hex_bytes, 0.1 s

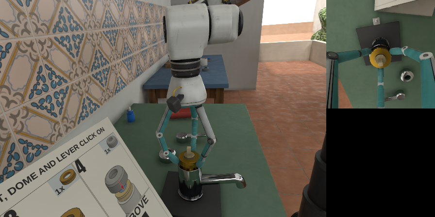R 37 304 411, 0 100 0, -62 0 78, 48, tips 0 -31 199, 26 15 199, -26 16 199. Base. Camera 426, -3 39 92, 100 8 0

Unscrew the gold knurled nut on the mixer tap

800800800800800800D358008487EA7A87C67DF8557C87E1800800800
